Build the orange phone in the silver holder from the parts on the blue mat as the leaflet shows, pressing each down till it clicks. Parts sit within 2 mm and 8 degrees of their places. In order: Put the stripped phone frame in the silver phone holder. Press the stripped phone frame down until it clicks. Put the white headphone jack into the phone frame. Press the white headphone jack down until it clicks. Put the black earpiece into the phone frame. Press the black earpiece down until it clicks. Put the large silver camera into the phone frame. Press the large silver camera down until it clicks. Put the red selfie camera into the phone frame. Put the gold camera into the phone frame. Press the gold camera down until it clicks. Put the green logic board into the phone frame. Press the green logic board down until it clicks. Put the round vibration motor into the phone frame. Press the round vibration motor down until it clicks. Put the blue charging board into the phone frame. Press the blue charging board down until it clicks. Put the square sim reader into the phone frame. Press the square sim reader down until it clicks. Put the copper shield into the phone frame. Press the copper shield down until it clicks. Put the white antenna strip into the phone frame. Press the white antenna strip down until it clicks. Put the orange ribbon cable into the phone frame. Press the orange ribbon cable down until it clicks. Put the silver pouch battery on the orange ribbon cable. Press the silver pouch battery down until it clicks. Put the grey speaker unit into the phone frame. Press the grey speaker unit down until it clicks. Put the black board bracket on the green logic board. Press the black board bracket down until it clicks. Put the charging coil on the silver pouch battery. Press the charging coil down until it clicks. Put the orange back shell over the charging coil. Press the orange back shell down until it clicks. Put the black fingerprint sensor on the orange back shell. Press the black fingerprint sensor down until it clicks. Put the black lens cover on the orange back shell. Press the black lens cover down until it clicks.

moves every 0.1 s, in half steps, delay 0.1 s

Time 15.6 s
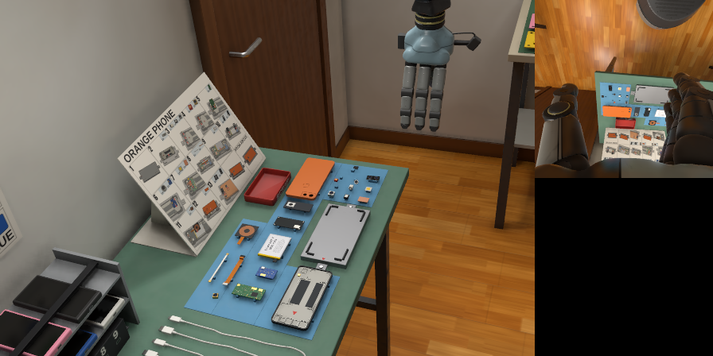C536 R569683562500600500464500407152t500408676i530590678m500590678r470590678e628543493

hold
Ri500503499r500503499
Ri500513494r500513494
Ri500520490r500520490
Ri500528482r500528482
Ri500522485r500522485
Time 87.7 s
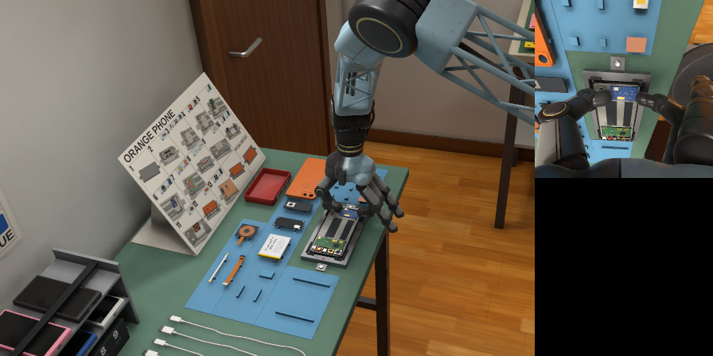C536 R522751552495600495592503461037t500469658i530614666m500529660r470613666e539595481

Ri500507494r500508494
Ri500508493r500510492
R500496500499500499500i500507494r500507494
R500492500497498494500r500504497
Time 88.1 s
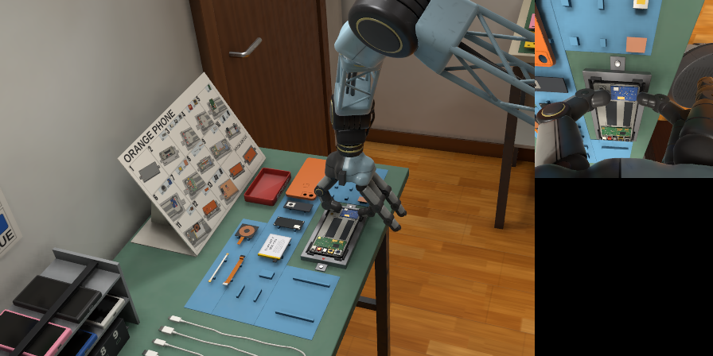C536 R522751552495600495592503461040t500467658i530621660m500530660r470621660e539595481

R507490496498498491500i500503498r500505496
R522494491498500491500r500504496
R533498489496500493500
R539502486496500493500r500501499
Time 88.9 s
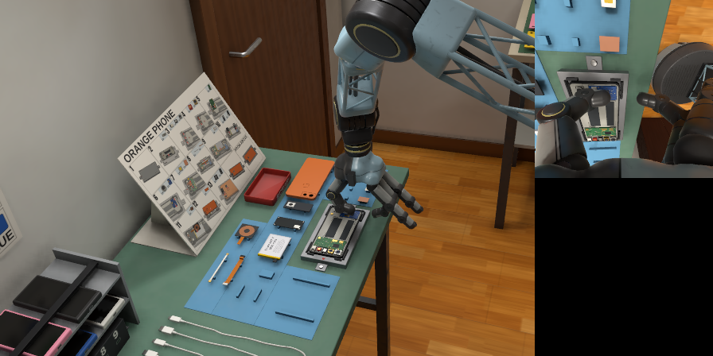C536 R530751548503600491592494462040t500467658i530625657m500531660r470623659e538596478

hold
hold
R501492504t500503500m500497500r500502498
R504482510t500507500m500493500
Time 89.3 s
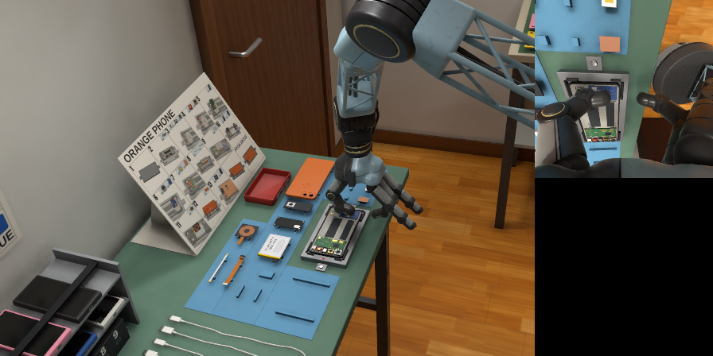C536 R530751548503600491592494462040t500467657i530625657m500531660r470622659e538596479

R509474533501500501500t500510500m500490500
R516472559501500504500t500501500m500499500
R522482586501500504500t500499500i500498502m500499500r500501499
R523494599503502506500i500500499m500499500r500503497
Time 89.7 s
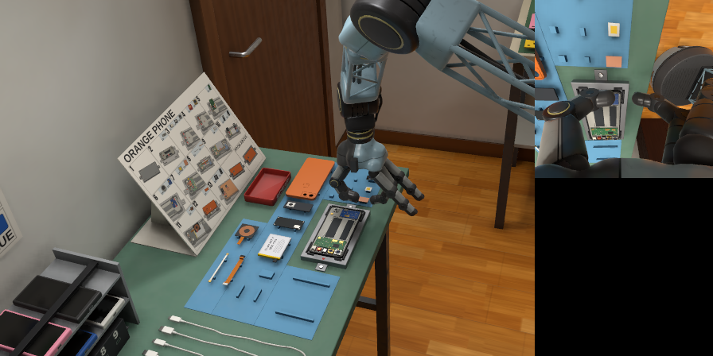C536 R532746558501600492592496462027t500473658i530625657m500524660r470622660e540594482

R520506590503502506500t500502500m500495500
R517512571503500506500t500505500i500501499
R512520546t500506500m500495500
R506520524m500497500
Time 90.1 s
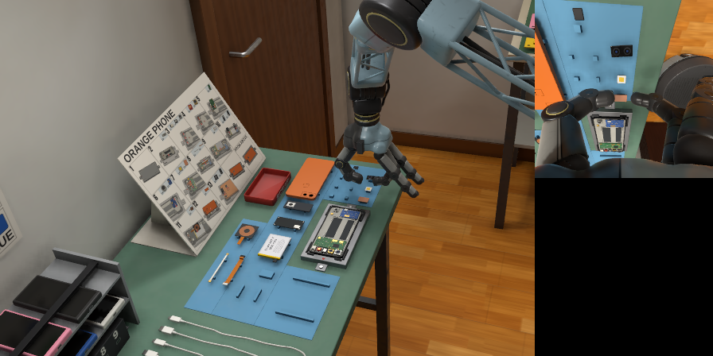C536 R536748576498600493592499461023t500474658i530621660m500520660r470621661e545599495

R504514510t500504500
R500504503t500499500
Rt500500499i500500499m500498499r500502498
Rt500501500i500502498m500500501r500504496
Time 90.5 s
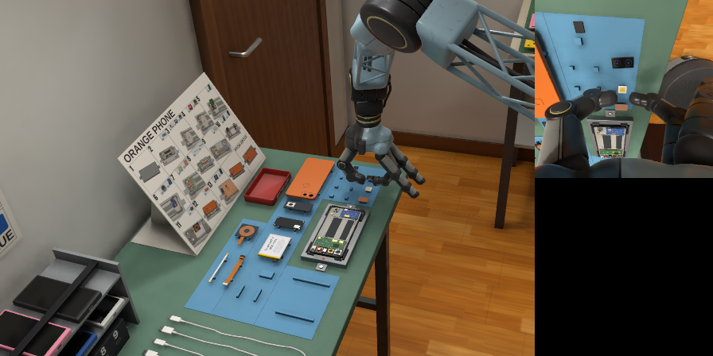C536 R537750578498600493592500461017t500477658i530623659m500518660r470621661e546602498

R499502499t500501500m500499500r500504496
R499510499t500501500i500502498m500499500r500503498
R499518499i500504496m500500499r500505496
R500518500t500502500i500505496m500501500
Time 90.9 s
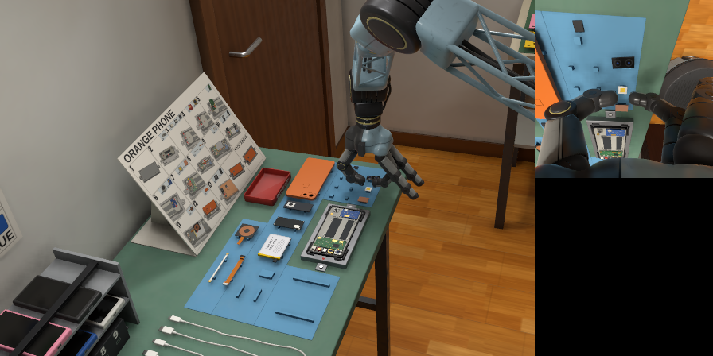C536 R537752578498600494592500461016t500478658i530620661m500517660r470621660e546602498

R500512500i500505496
R500508500i500505496
R500506500
hold
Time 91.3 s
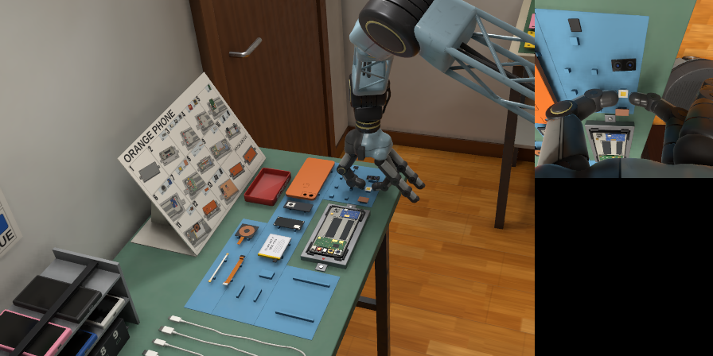C536 R536754578498600493592500461015t500480658i530624657m500518660r470623658e545605499

R501502501
hold
hold
hold
Rt500501500m500499500
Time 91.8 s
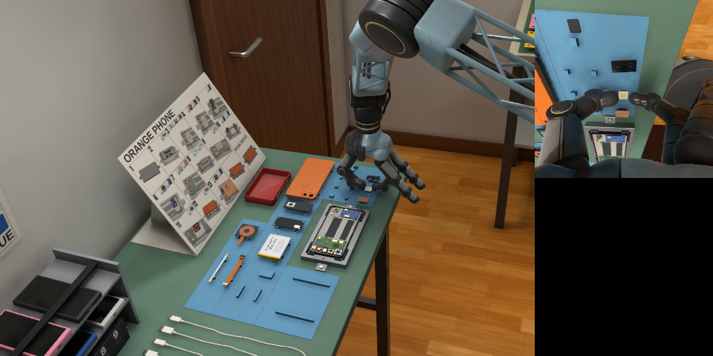C536 R536755578498600494592500461015t500480658i530625657m500518660r470623658e545605500

Rt500505500m500495500
hold
Rm500495500
Rt500501500m500499500
Rt500500499i500497502m500498498r500500499
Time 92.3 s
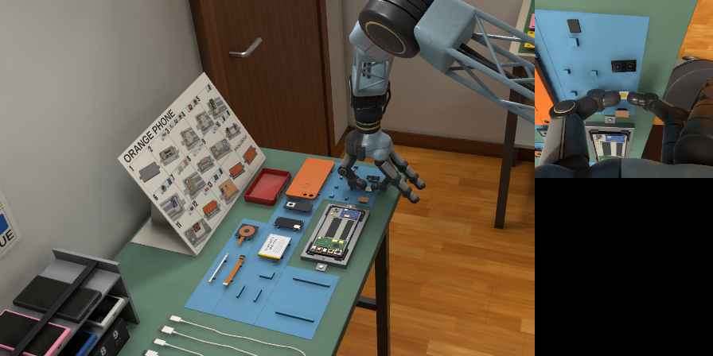C536 R536755578498600494592500461009t500483658i530625657m500515661r470623658e545605500

R499498499i500495504r500498501
R499492499t500501499i500493505m500497499r500498502
R497480494i500495504
R488468478
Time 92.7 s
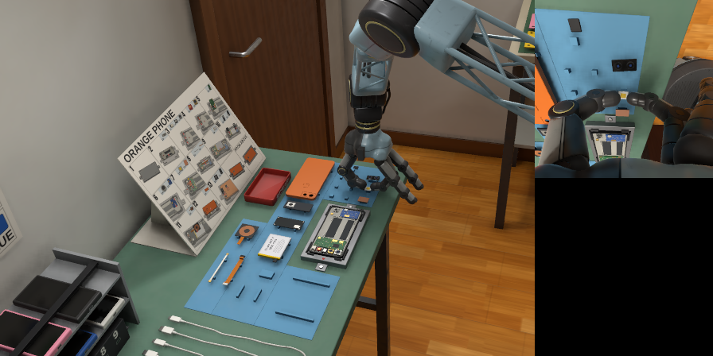C536 R536754578498600494592500461009t500482658i530622659m500514660r470619662e545604499

R473460459i500498502r500501499
R456464435e480466440
R445476417500500500500i500498502e475470428
R437486408e473474427
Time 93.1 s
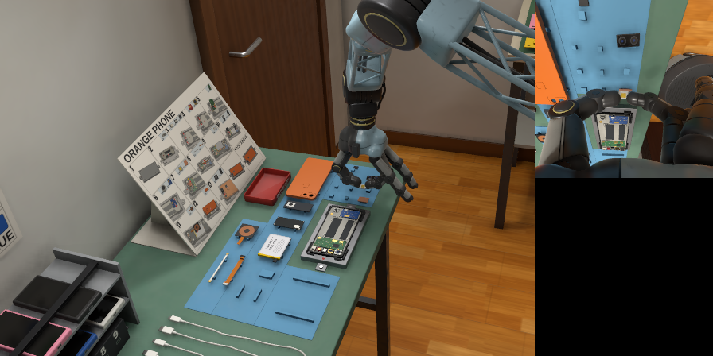C536 R531747569497600494592500461009t500482658i530617663m500514660r470619662e543597491

R437494406e475480428
R437498403e476484427
R439500404e479488430
R440502408e480492434
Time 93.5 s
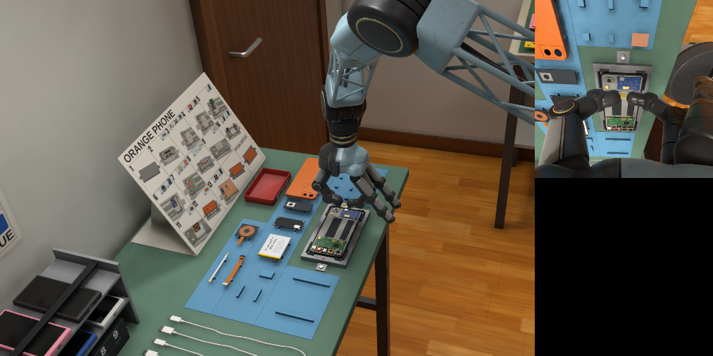C536 R517745549497600494592500461009t500482658i530616664m500514660r470617664e538592475

R447510416e481498441
R457520433e482508457
R471526454
R485524475
